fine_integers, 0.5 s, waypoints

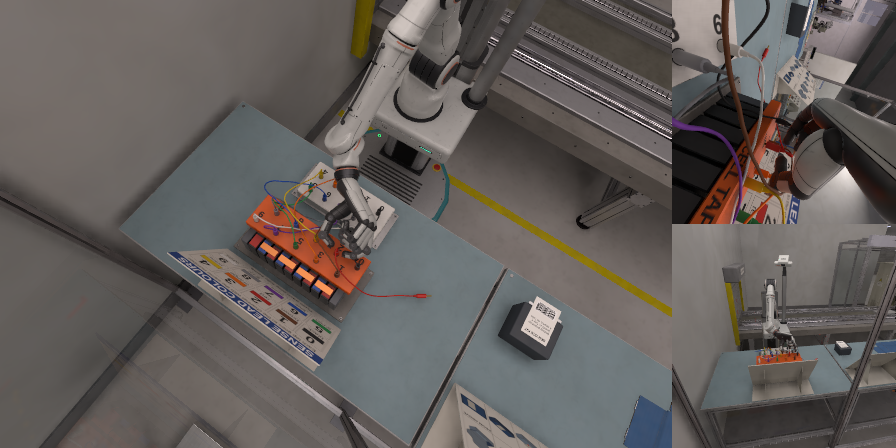R 689 57 167, 93 -3 -37, 3 100 0, 12, tips 24 43 155, 24 91 157, 9 62 106, -14 57 94, -31 55 85. Base. Camera 943 160 1113, -32 -14 -94, -53 85 5
68875,5717,16695,303,19507,-185,1206,2445,4281,15484,2447,9065,15674,884,6168,10566,-1380,5697,9370,-3059,5532,8484,0,0,0

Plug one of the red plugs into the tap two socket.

68862,5765,16759,320,19502,-177,705,2443,4680,15485,2552,8559,15649,874,6183,10595,-1386,5692,9380,-3032,5534,8487,0,2,0
